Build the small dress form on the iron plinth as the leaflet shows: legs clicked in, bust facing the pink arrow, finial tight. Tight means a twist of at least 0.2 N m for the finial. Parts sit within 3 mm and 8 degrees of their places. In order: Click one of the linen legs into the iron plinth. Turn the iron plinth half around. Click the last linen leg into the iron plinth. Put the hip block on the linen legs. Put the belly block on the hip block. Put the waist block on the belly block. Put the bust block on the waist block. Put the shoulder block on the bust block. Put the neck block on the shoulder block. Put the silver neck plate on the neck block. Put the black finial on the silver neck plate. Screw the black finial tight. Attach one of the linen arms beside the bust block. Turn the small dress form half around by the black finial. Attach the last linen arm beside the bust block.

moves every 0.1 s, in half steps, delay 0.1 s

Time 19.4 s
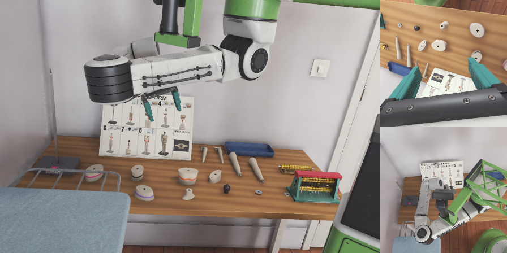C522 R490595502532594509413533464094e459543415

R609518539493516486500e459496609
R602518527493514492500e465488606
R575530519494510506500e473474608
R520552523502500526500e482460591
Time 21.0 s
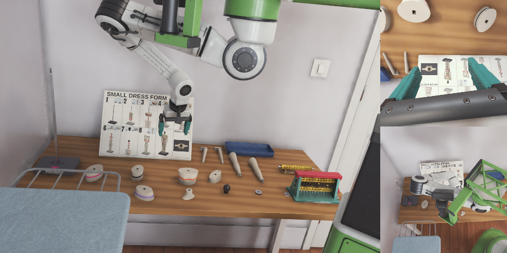C522 R495625530493595530404502472094e449513478

R502508502502508502500e514482535
R502504502502506502500e512486527
R502504502e507490520
R500502500500502500500e505490512
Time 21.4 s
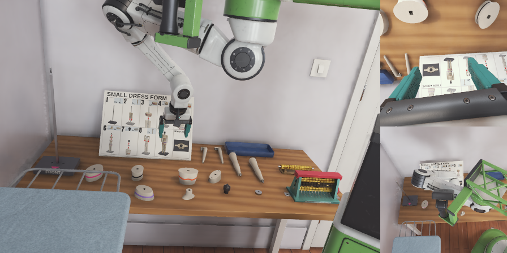C522 R495627531493594532403501477094e452509486

R500500500
hold
hold
hold
R504500504502502500500
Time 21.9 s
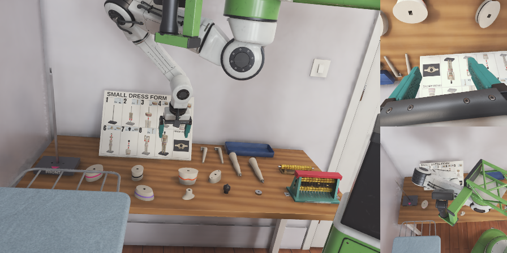C522 R495628531493594532402501478094e453508487

R511500515504506498500
R524500533510514493500e505506516
R539500552515520491500e503510522
R554500567519528489500e506520530
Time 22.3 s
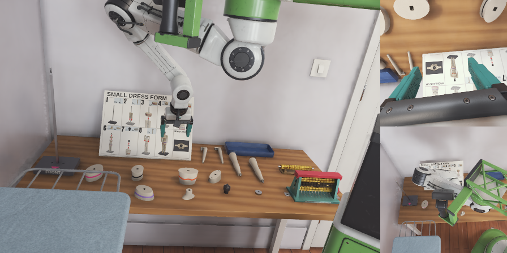C522 R497628535497593536401503483094e453508489

R571496580523536486500e508522538
R590490586529544482500e513528543
R608484587531550480500e513530545
R624478582533558478500e517536549
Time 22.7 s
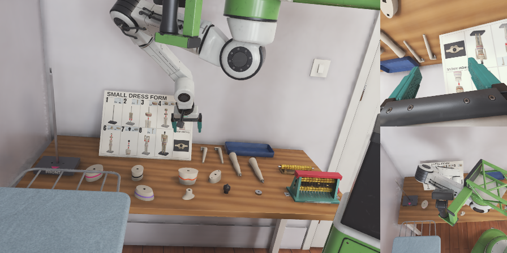C522 R512627551518585549402514511094e455513497

R641474571535564478500e522540555
R652470556535570478500e524548555
R657468538535576478500e530548558
R655470516535580480500
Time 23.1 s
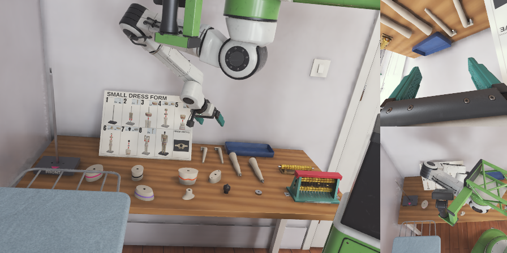C522 R542622567554567551421521557094e460521509

R652476492535584482500
R643484473533588486500e548556561
R625494456531588490500e554558557
R605508445530586494500e558554554
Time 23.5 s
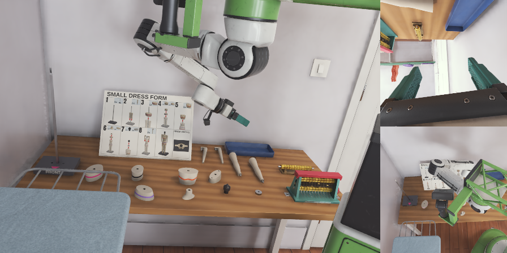C522 R574617566586548520473508596094e470532523

R582522441530586500500e565558552
R564534442528584504500e567554548
R545544447527578510500e571550544
R529552456527574514500e571546538
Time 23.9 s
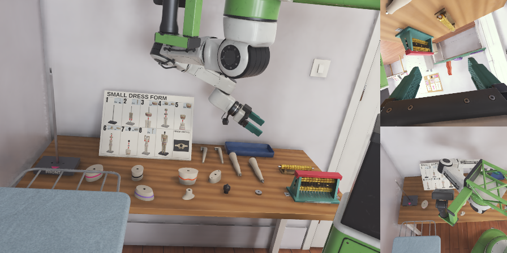C522 R593622554584547474536487592094e483544534

R516558469525568516500e570546532
R505558480523562521500e568544526
R497556488523556523500e563538520
R492552499522550523500e561536516
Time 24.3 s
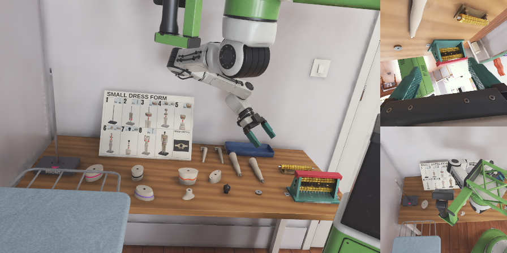C522 R596633547556563447578480559094e498555541

R488548505520544523500e557534512
R489540509518538523500e553530509
R489532511515532521500e544526505
R489526513513524519500e538522504
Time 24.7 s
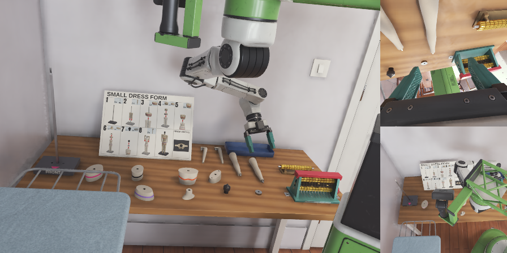C522 R594644547525578443596488527094e511562543

R491520511511520515500e530518502
R495514508509514511500e522512501
R496508504507510508500e514508499
R498504504
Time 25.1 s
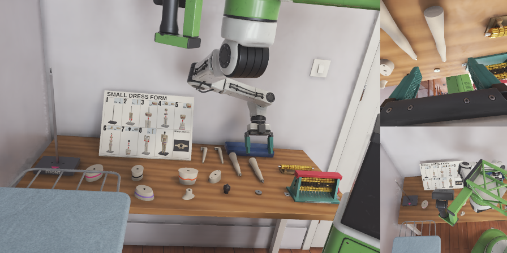C522 R592648550507585447599498511094e517566544

R498502502500502502500
hold
hold
R502510496500500500460
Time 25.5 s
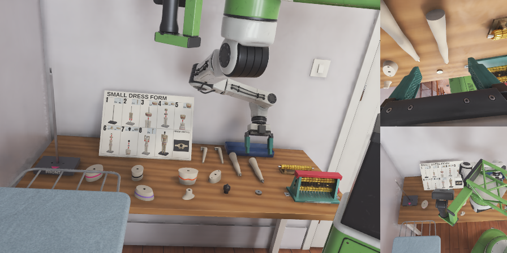C522 R592649550504585448600500508094e519567544

R502524494500500500460
R501542492500500500460
R501556492
R504562496
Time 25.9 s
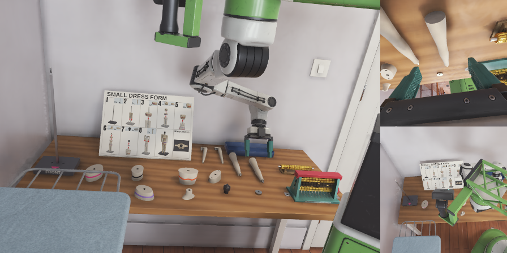C522 R592654549504585448600500508094e520569543

R502558498502500500460
R500546500502500500468
R500532500
R500518500
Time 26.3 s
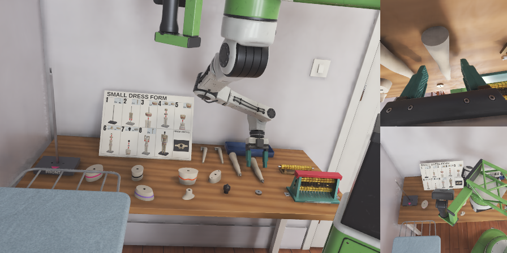C522 R592666549504585448600500508062e524575541

R500510500
hold
hold
R500498500500500500460
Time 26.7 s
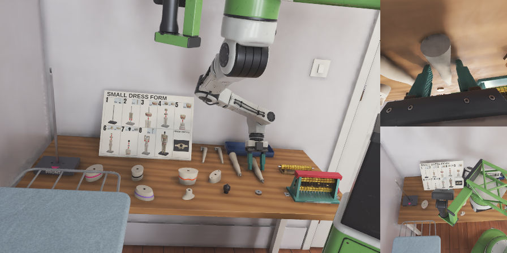C522 R592669549504585448600500508048e526577540

R500500500500500500460
R500500500500500500460
hold
hold
R500498500500500500460
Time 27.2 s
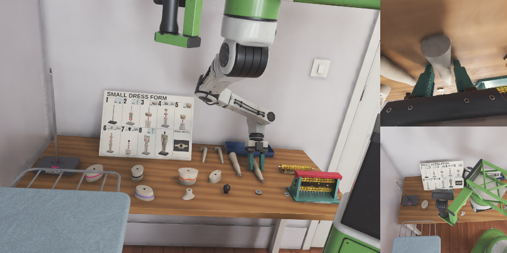C522 R592669549504585448600500508035e526577540

hold
hold
hold
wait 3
R500488500
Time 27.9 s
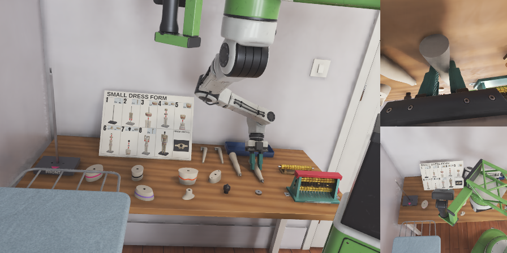C522 R592669549504585448600500508024e526577540

R500474500
R500456500
R496442500500498500500
R480434501504496500500
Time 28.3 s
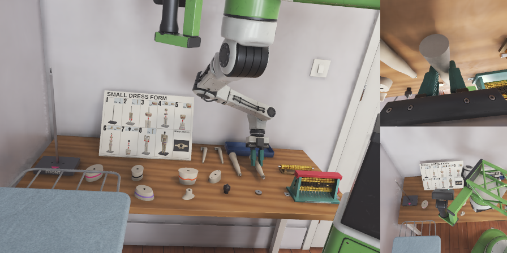C522 R592662549504586449600500508024e523574541

R462436502508492501500
R434450504512486503500e407468484
R410464506518480503500
R390478507522474505500
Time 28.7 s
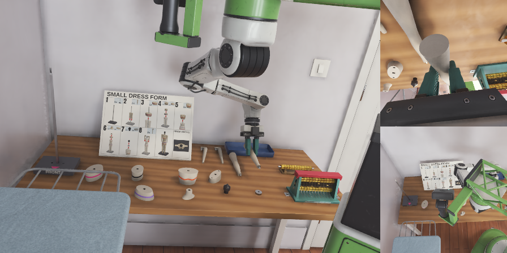C522 R584651550506589454599500515024e509566541

R380486508524472506500
R376488508527472508500
R374488508527472510500
R372488508525472512500
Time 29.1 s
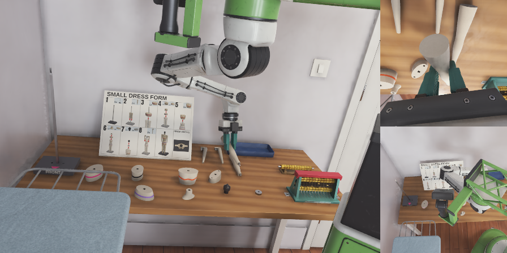C522 R556647551510597476593500537024e483559529

R372488508525472512500
R372486508523472515500
R370486506523472515500
R370486506523472517500
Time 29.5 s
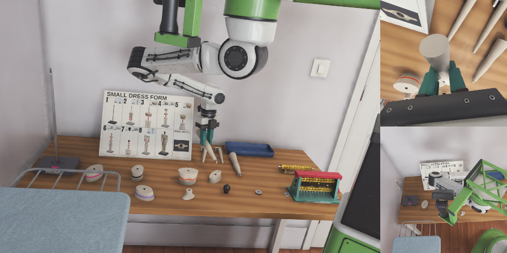C522 R528644553503600495583500555024e464552512

R368486507521472519500
R370486506519472521500
R368484507519472521500
R368484505519472521500e474484432
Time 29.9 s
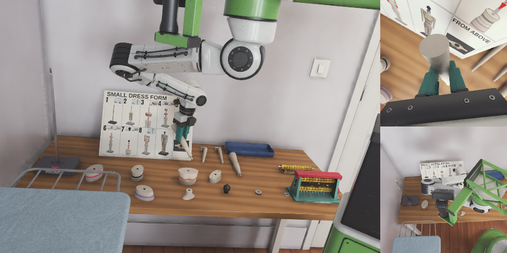C522 R500641554489599510570500572024e454548494

R366484505520472523500e480486439
R368482505518472523500e485488447
R368482503516470523500e489492457
R368484503514470525500e492496462
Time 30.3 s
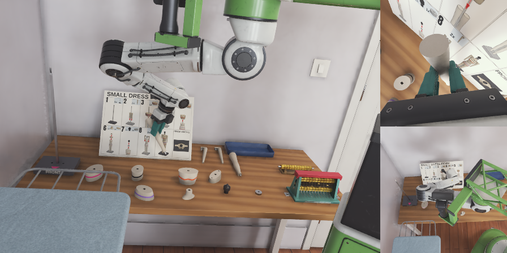C522 R475638555473594518555500583024e449545480

R366482501512472527500e496502474
R366482501512472527500e497500480
R368482501510472527500e499504492
R368482499508472528500e500504498
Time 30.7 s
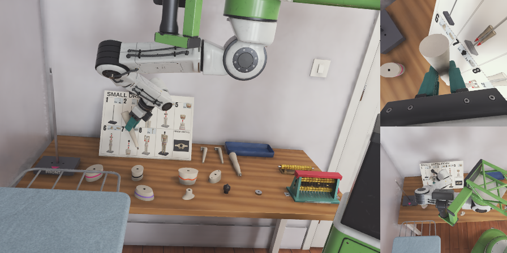C522 R442634555449584518534500594024e448545474

R370480498508472528500e503506508
R370480498506472528500e505512516
R372484498504472528500e508516526
R378494498504474526500e510524535
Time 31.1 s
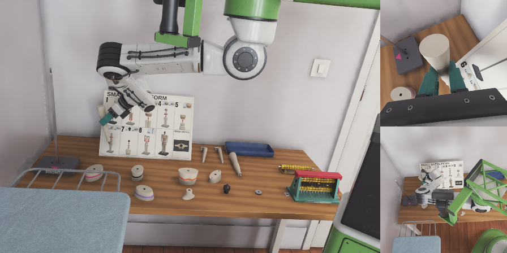C522 R414630555431572509513500599024e448546475

R388504499502478524500e515530539
R408514500501482520500e519536539
R426520501501488516500e519536539
R450520501501492510500
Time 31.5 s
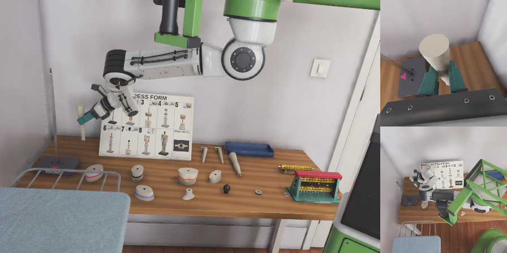C522 R391632554420559498497500600024e451552483

R470518502498496506500
R488510501
hold
hold
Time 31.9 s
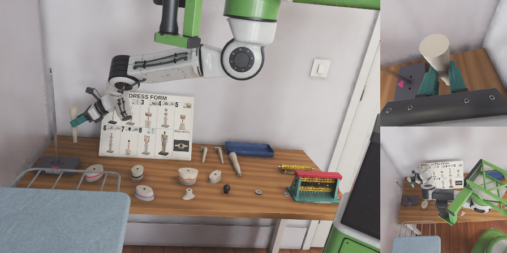C522 R385635554417556495494500600024e454557488

hold
hold
hold
R502498502
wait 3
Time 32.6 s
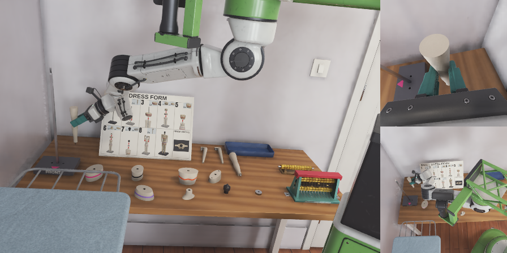C522 R385635555417556495495500600024e454557488

R501500488
R502500474
R503500454
R504500440
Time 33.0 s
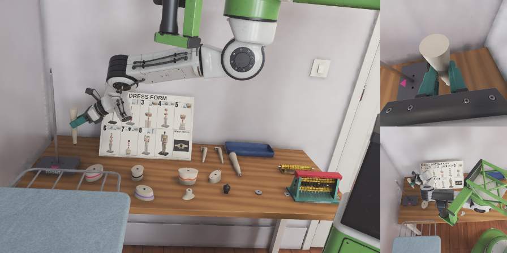C522 R386635551417556495495500600024e453557485

R503502428
R505502424
R505502422e488486435
R503504426e492486438
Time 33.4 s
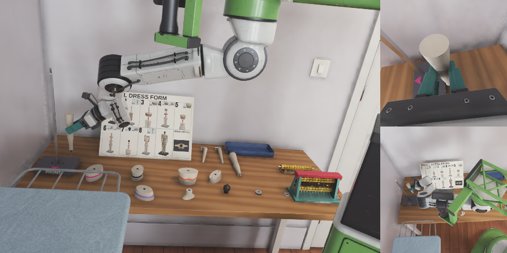C522 R387635535417556495495500600024e450555471

R500506434500498500500e496490444
R499506446e497494460
R494508462e498494476
R490508475e499496488
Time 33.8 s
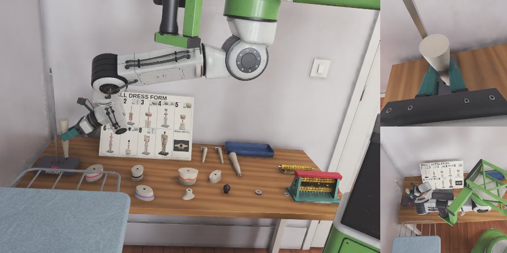C522 R387637522417556495494500600024e448552460

R491506485e500498494
R495504492e500498498
R498502498e500498500
hold
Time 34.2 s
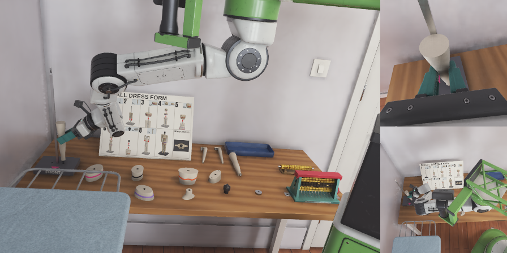C522 R385638519417556495494500600024e448552458

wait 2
R500500498
R500504498
R500508498
R500510500e501502508
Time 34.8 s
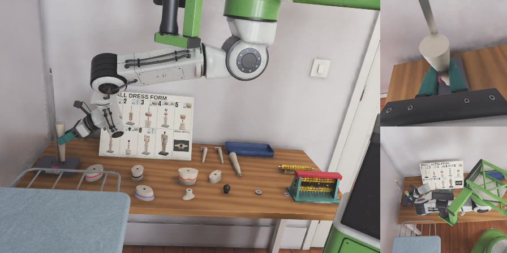C522 R385639519417556495494500600024e448552458

R500510500e501500508
R500510500e501502508
R502510500e501504508
R502510500e501504508
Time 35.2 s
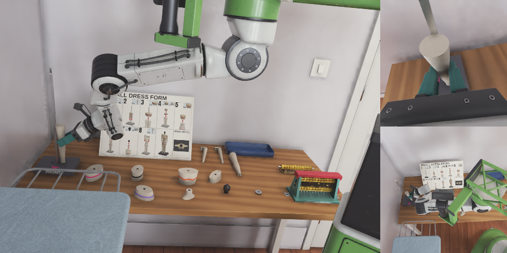C522 R385641519417556495494500600024e449553459

R500510500e502502504
Re500500506
hold
hold
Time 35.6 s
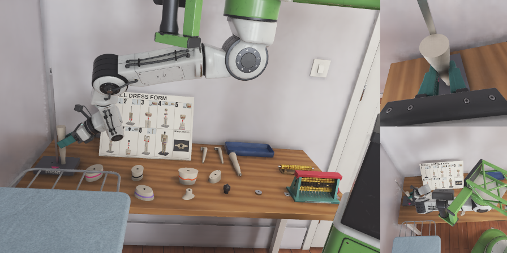C522 R385643520417556495494500600024e449553461

R500502498500500500500
hold
hold
R500500498
R500498498
R500496498
hold
R500498500
R500498498
hold
hold
hold
hold
R500498498500500500516
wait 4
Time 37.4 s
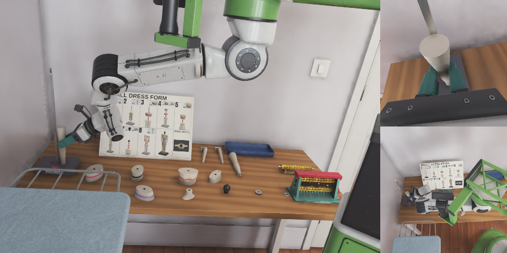C522 R385643519417556495494500600028e449553461

hold
hold
R506498500
R514494501
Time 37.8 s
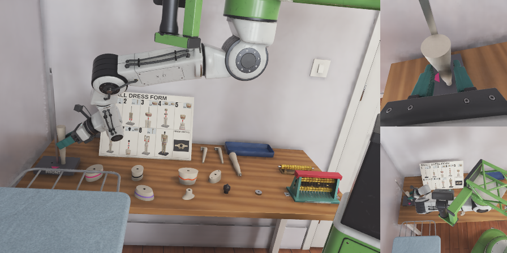C522 R385642519417556495494500600040e449553461

R526488502
R536482502
R542470501502494496500
R542456499501486492500e494466494
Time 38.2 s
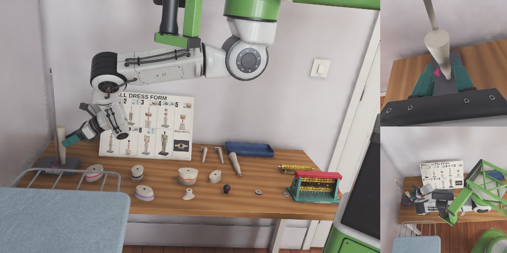C522 R390640519417556495494500600040e448552459

R532434496501474486500e492450499
R524416494503464478500e490440505
R516400493506454472500e492432503
R510390493510448469500e496432500
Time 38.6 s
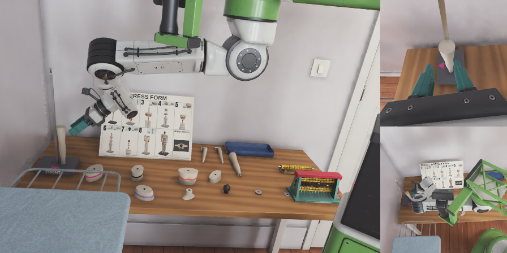C522 R398625519428566480473500596040e447542458

R508382493514446469500e496432500
R508382495518444469500
R508382497520444471500
R508382499522444475500
